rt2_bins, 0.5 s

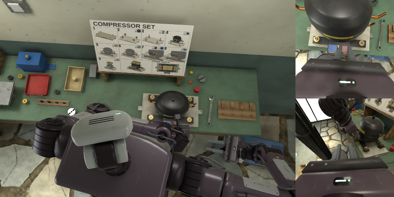R 247 -323 190, 0 92 -40, 100 0 0, 24. L 327 -160 100, 56 11 -82, 20 -98 0, 17. Base. Camera 12 -103 1339, 31 8 -95, 26 -97 0

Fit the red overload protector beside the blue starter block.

0 128 128 128 128 128 128 199 127 128 124 128 128 128 237 128 128 128
